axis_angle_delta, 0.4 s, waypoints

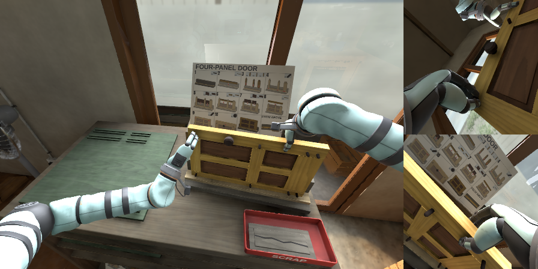R 558 -123 1095, -1 -1 -100, 100 -1 -1, 16, tips 13 23 104, 20 52 105, 5 52 105. L 536 166 1085, 100 -1 0, 0 44 -90, 4, tips 13 -31 105, 20 -47 105, 5 -48 106. Base. Head 14 36. Camera 107 21 1460, 75 20 -63, 25 -97 -1

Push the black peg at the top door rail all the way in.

right position: 0.0 0.1 -0.1; gripper: 0.1; thumb: 0.2 2.2 -0.8; index: -0.2 -1.0 -0.3; middle: -0.1 -1.2 -0.6
left position: -0.4 0.0 0.0; rotation: -0.28 0.82 -0.49 0.1; gripper: 3.5; thumb: 0.0 1.6 0.0; index: 0.0 -1.6 0.0; middle: 0.0 -1.8 -0.2
base: 0.0 0.0 0.0
